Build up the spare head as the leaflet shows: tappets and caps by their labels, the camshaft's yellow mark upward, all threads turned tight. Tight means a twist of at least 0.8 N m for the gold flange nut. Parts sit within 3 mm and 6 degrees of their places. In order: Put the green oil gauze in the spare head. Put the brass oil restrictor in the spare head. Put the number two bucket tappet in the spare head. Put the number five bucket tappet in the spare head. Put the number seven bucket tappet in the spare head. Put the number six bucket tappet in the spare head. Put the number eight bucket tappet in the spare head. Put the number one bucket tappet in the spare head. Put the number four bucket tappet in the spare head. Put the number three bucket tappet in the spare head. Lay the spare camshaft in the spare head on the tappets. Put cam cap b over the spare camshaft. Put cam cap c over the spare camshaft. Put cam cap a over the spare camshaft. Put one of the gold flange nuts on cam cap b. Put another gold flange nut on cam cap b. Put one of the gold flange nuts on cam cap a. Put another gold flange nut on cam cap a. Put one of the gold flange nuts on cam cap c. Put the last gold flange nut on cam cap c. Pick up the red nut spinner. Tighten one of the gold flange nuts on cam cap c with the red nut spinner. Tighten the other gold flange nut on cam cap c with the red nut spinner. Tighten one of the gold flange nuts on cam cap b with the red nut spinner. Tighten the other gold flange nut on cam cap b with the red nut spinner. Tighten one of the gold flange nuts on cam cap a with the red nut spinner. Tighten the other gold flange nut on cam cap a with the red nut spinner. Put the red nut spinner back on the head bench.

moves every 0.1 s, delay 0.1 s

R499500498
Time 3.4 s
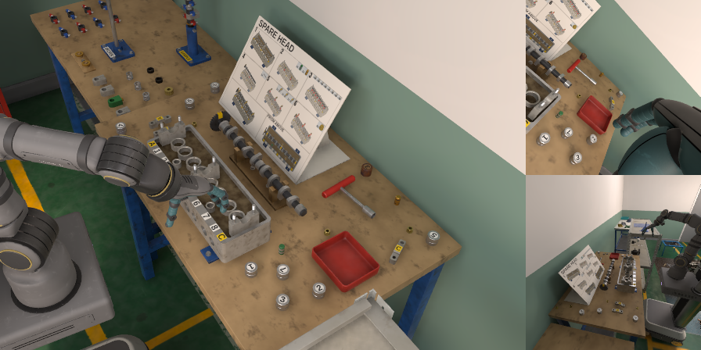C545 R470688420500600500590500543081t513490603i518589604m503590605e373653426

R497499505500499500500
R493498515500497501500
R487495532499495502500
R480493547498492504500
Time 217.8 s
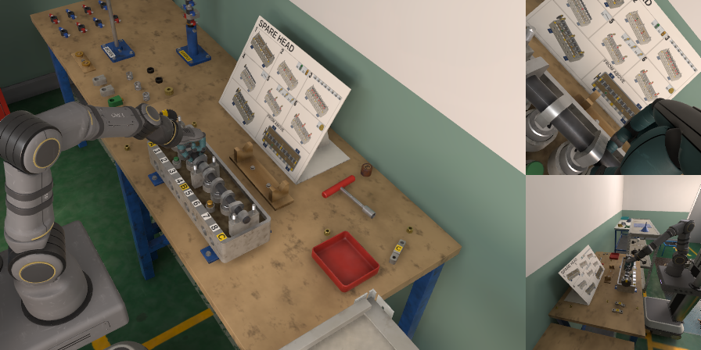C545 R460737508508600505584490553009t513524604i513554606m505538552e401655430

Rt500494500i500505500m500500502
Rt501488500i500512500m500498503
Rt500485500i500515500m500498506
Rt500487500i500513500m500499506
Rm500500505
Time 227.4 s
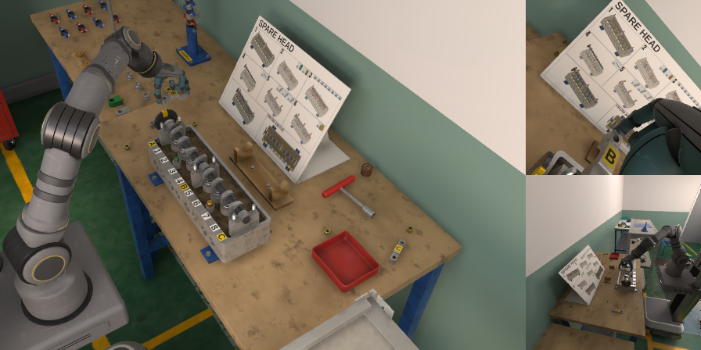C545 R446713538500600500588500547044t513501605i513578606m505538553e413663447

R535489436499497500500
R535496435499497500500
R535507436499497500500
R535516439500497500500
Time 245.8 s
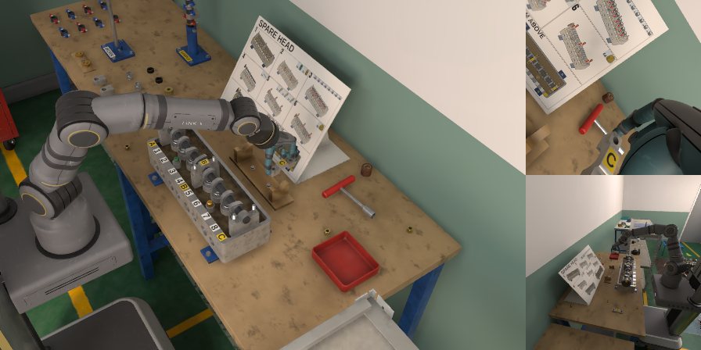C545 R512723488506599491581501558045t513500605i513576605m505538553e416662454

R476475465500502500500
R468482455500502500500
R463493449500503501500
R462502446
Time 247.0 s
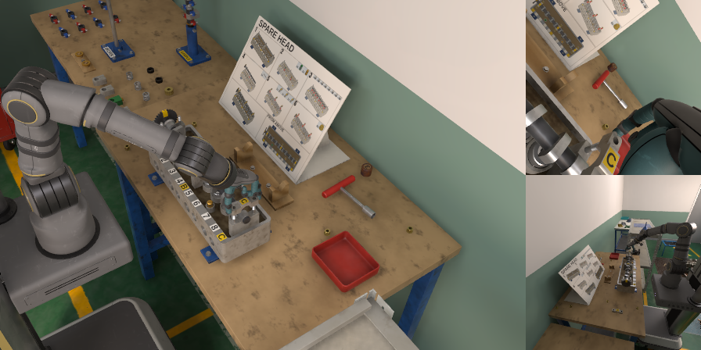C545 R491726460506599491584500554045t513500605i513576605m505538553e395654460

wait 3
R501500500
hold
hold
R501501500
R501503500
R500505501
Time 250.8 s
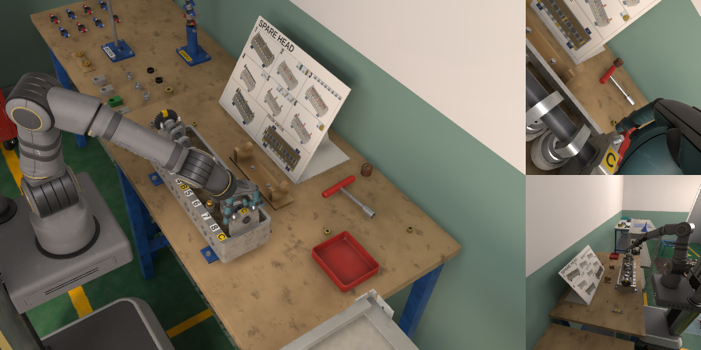C545 R491734460505599491584500554060t513490604i513588604m505537560e397655457

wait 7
R500498500
R500493500
R500485501
R496476508
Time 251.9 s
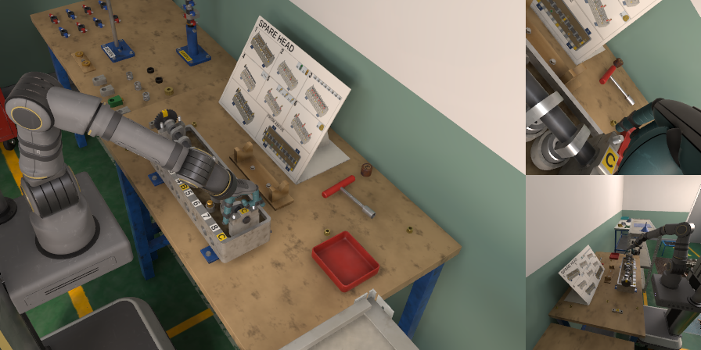C545 R491734460506599491584500554059t513490604i513588604m505536562e397655457

R493468514
R491458516
R493449513501499501500
R496442508
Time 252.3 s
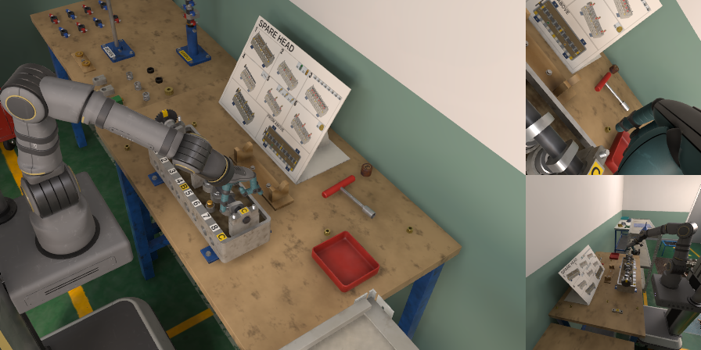C545 R489725463506599491584500554059t513490604i513588604m505536562e393654463

R499438504e492500515
R500438501e495501511
R500440500e499500506
R500450500
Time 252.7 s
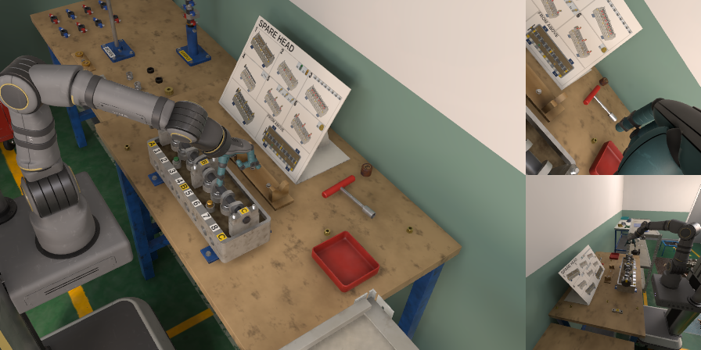C545 R488704465505599491584500554059t513490604i513588604m505536562e389654469

R500462500
R501477500
hold
hold
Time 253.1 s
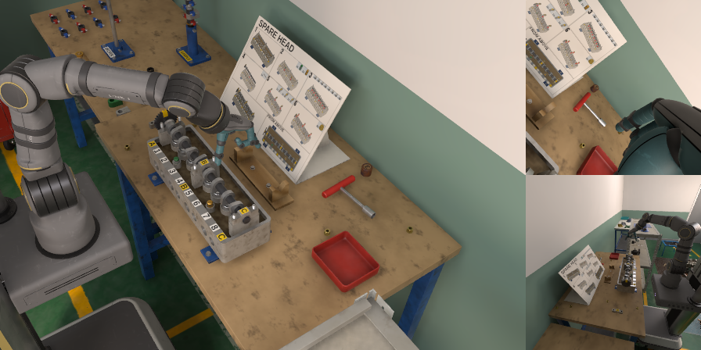C545 R488692465505600492584500554059t513490604i513588604m505536562e390654469

hold
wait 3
R500500503
R500501508500501501500
R500503514501501502500
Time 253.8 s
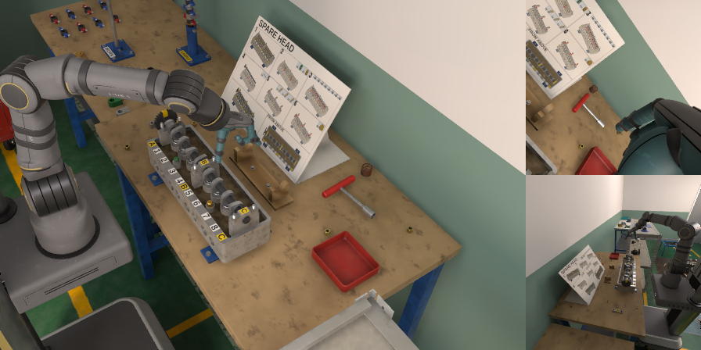C545 R488691465505600492584500554059t513490604i513588604m505536562e390654469

R499504520501501504500e500500496
R499505525502501505500e500500493
R498506530502501505500e501500493
R497508535502501506500e502500494
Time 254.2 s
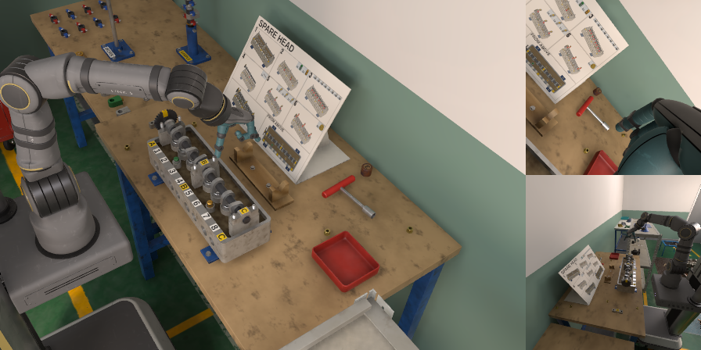C545 R488692470502600493584503554059t513490604i513588604m505536562e390654468

R496510541502501506500e502500495
R494511545501502507500e504500495
R492512550501502507500e505500496
R490514554501502507500e507500497
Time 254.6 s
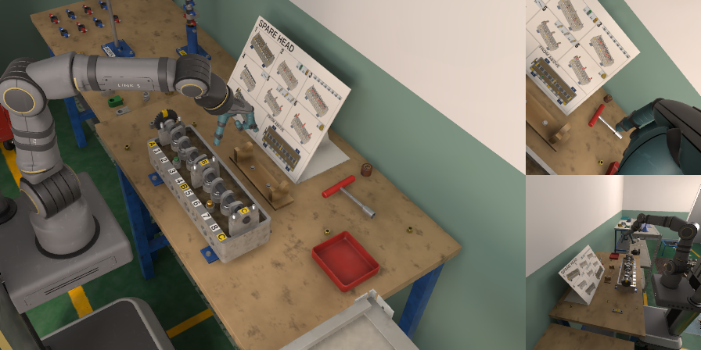C545 R486696484494600495585508552059t513490604i513588604m505536562e391654466

R488515558500502507500
R485516561499502506500
R481517564499503505500
R477518566498502504500
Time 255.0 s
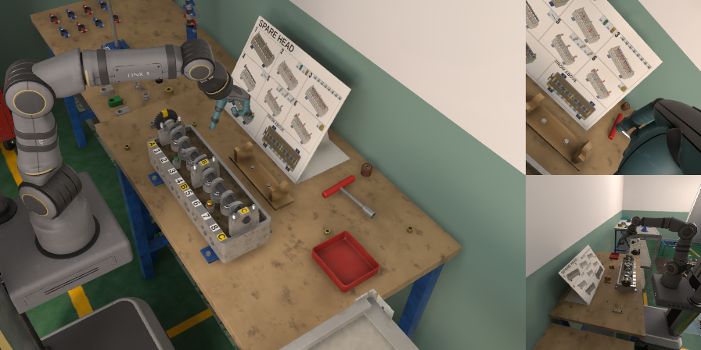C545 R483700500487599495585514550059t513490604i513588604m505536562e393654466

R474519568498502503500e509502509
R470519569498502502500
R466520570
R460521573498501499500
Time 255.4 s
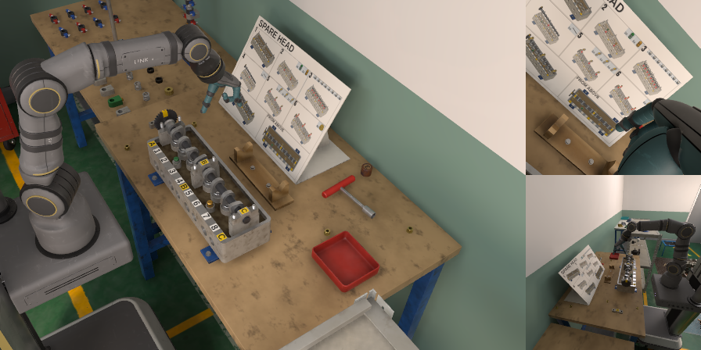C545 R476705520483598493586518548059t513490604i513588604m505536562e396654467

R457519569499500497500e502503519
R454518565499500496500e499503521
R452516562501499495500e496503522
R450515559501498495500e495503521
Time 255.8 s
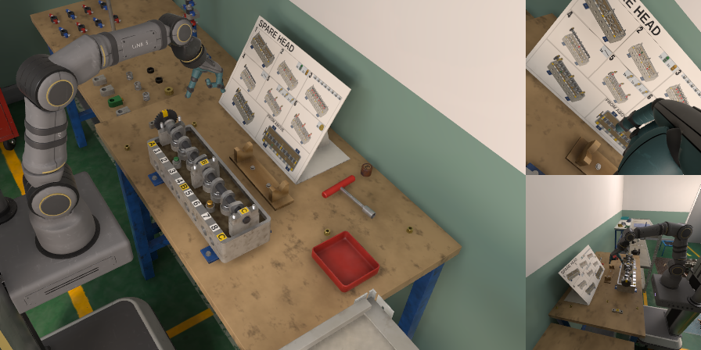C545 R464712542485598491587518546059t513490604i513588604m505536562e398655473

R449514554502498494500e493504520
R448512549503497494500e491504518
R449511544504497494500e489503516
R451509539504497495500e489503515
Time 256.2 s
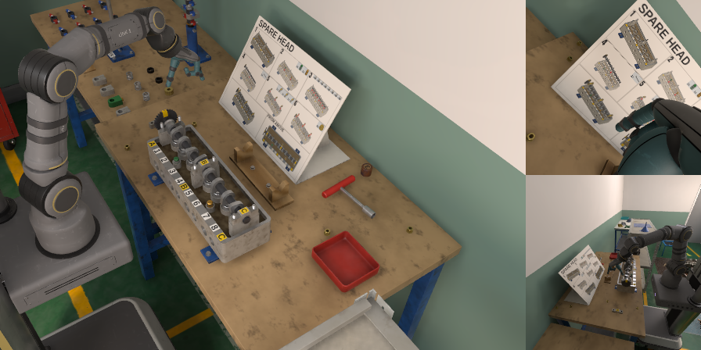C545 R447717562492599493587511549059t513490604i513588604m505536562e395657481

R455507533504497495500e489502513
R460506528504497496500e489502511
R465505522504497497500
R471504518504497497500
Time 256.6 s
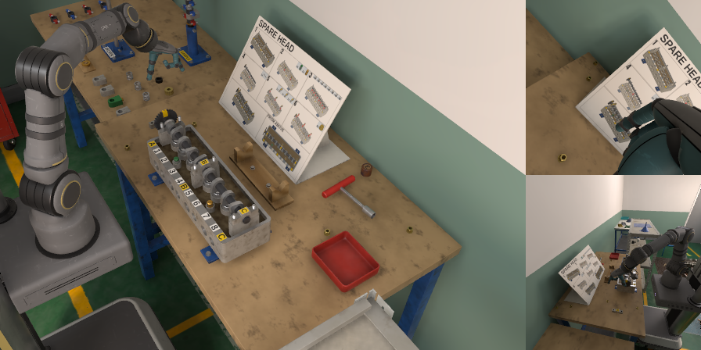C545 R433719573498600496586504552059t513490604i513588604m505536562e392657485

R478502513
R485501508
R492500504
hold
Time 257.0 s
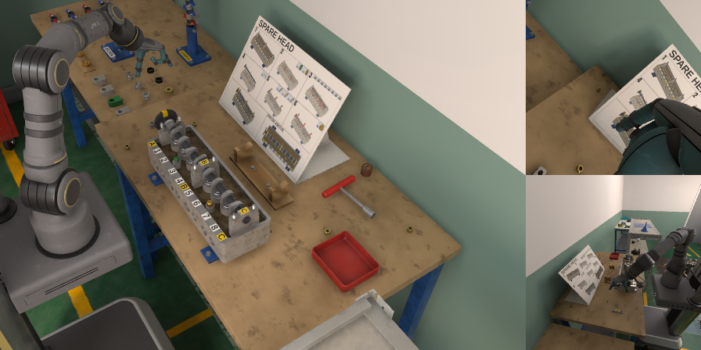C545 R427720578500600499585501553059t513490604i513588604m505536562e391658486

R500500500501500500500
hold
hold
hold
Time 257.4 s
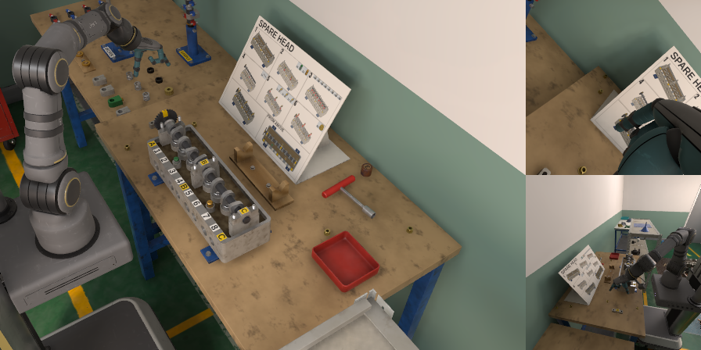C545 R426720578500600500585500553059t513490604i513588604m505536562e391658486

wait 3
R501499499
hold
hold
R501508499
R501519499
R501535499
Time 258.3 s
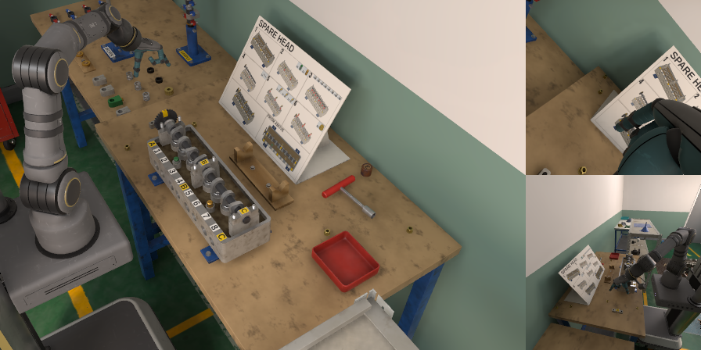C545 R426722578500600500585500553059t513490604i513588604m505536562e391658486

R501548499
R501557499
R501562499500499500500
R500562499
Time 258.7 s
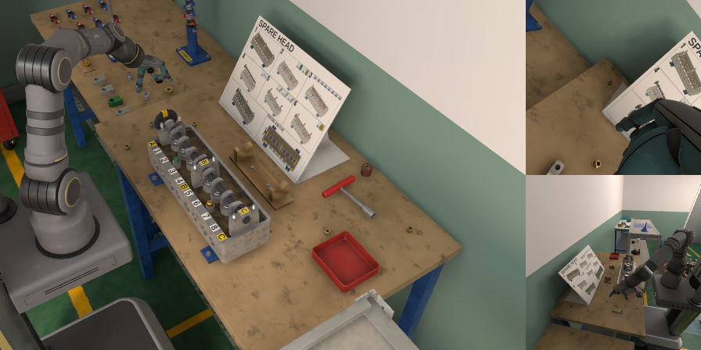C545 R426738578500600500585500553059t513490604i513588604m505536562e392660491

R500559499
R500550499
R500539500
R501525499
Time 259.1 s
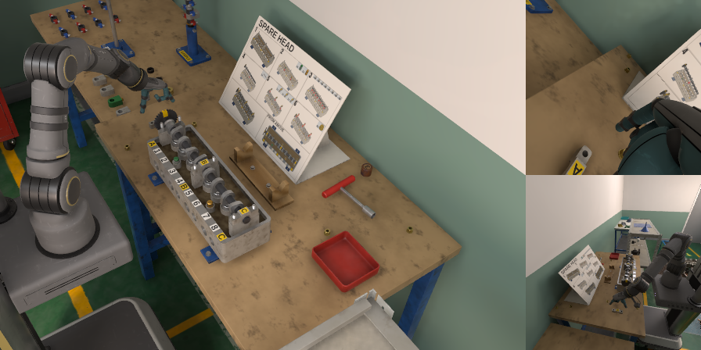C545 R426755578500600499584500554059t513490604i513588604m505536562e392664498

hold
hold
hold
hold
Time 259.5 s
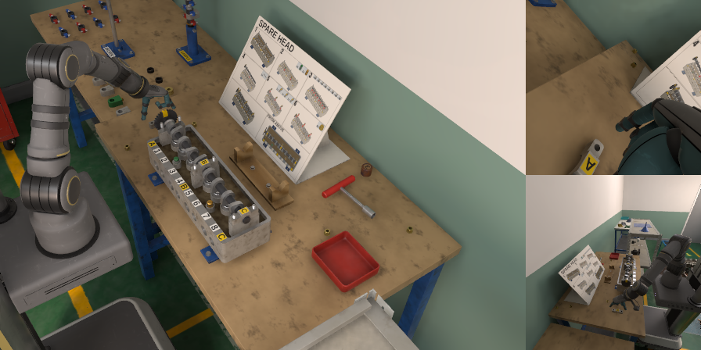C545 R426759578500600500584500554059t513490604i513588604m505536562e391665500

R501508500t500504501i500497501
R501516501t500506502
R500522501t500512503i500491503m500500499
R500522501t499502500i500498500m500500501
R500516500t500507501i500493502m500500499
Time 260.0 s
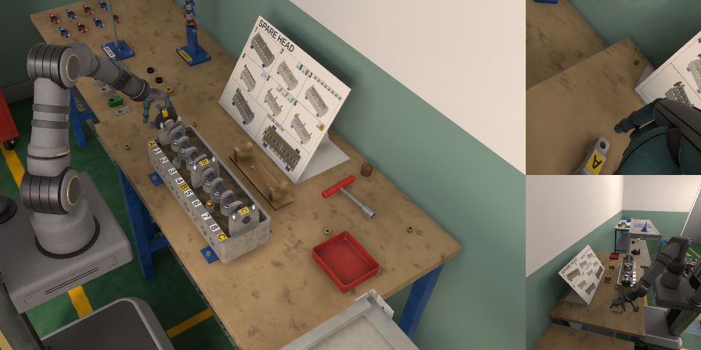C545 R426763578500600500584500554052t513496605i513584605m505536562e391666502

Rt500496499i500503499m500500501
hold
Rt500495499
Rt500502500i500501500
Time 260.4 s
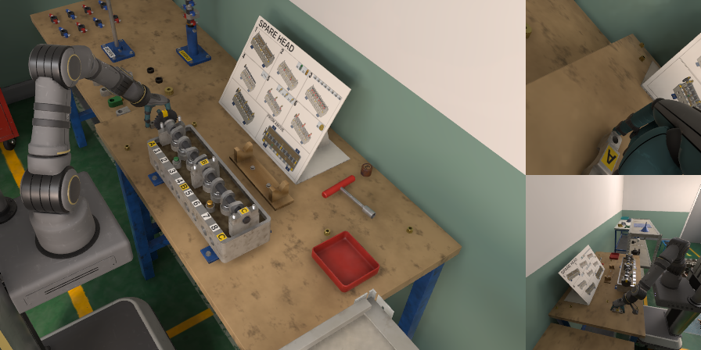C545 R426767578500600500584500554050t513496605i513581606m505536562e391668504

Rt500510501i500494501m500500498
Rm500500497
hold
Ri500495501m500500497
Rt500507501i500493501m500500497
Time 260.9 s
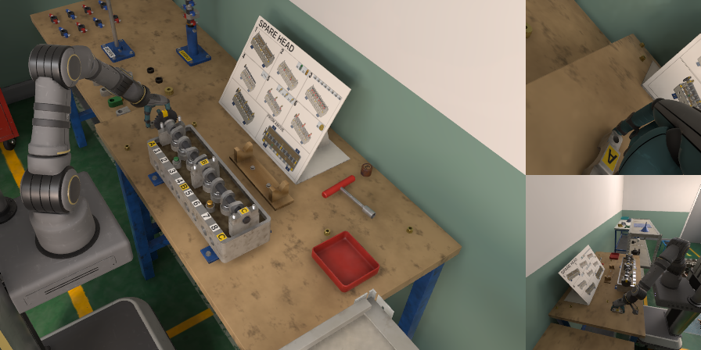C545 R426767578500600500584500554045t513500605i513579606m505536560e391668504

hold
Rm500500497
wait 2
Rt500513501i500489501m500500498
Rt501518500i501484501
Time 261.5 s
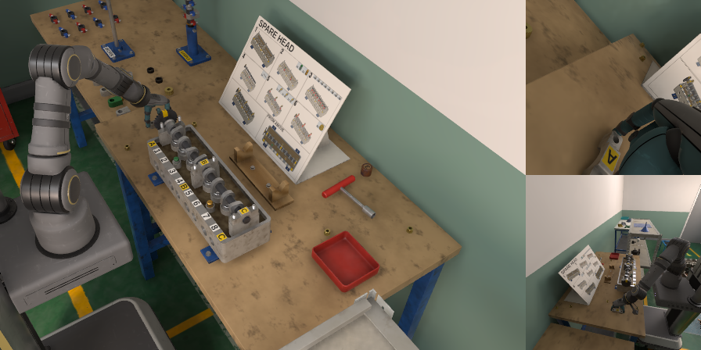C545 R426767578500600500584500554045t513500605i513578607m505537555e391668504

R501499499i501484501m500501498
R501497499i501484501
R501490499501499500500m500501499
R501483499501496500500
R501476499500487500500
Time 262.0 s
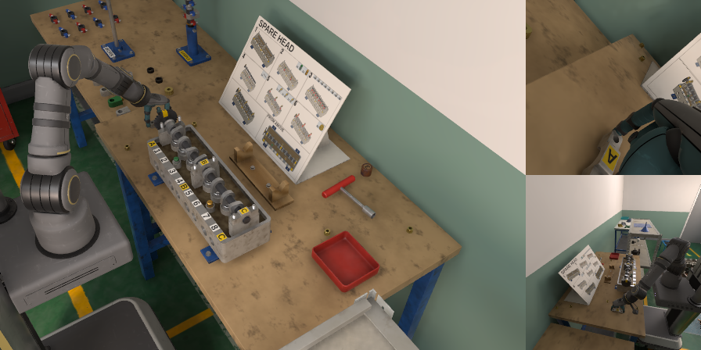C545 R426766578500600500584500554045t513501605i513578607m505537553e391668504

R502472498500476500500
R503469496499466501500
R503467494500461501500
R504466492500459501500
